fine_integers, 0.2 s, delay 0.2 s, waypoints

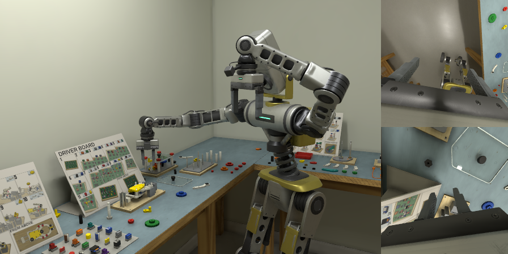R 456 -479 121, 0 0 -100, -90 44 1, 39. L 402 236 463, 0 0 -100, 0 -100 0, 110. Base. Camera 1120 1125 629, -49 -85 -19, -87 50 -2
45605,-47936,12129,16589,-26648,-69,3867,40186,23583,46253,31408,12,16,11000,0,0,0

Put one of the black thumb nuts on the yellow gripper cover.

45546,-54521,10253,13792,-28178,-26,3867,40190,23564,46251,31408,13,16,11000,-1,-7,-4
